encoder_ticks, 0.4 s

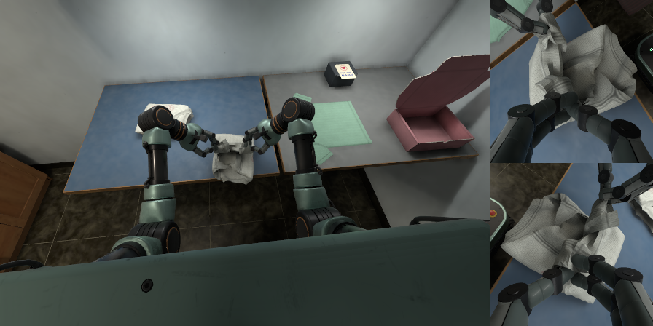R joints 16 -7 95 28 -101 -23, 519 -68 883, 13 56 -82, 81 41 41, 0, tips 0 -5 142, 12 8 145, -12 6 144. L joints 18 -7 93 28 -101 -24, 527 66 882, 12 -56 -82, -81 42 -41, 0, tips 0 3 142, 12 -1 143, -12 -8 146. Torso joints 732. Base. Camera 112 -6 1476, 49 -5 -87, -11 -99 0
2234,1971,3134,2365,896,1786,0,0,-5,142,12,8,145,-12,6,144,2251,1967,3109,2362,901,1777,0,0,3,142,12,-1,143,-12,-8,146,732,0,0,2048

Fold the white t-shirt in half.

2231,1970,3140,2365,894,1787,0,0,11,133,12,-7,138,-12,-8,137,2248,1967,3114,2361,899,1777,0,0,-14,132,12,11,137,-12,11,137,732,2,0,2048
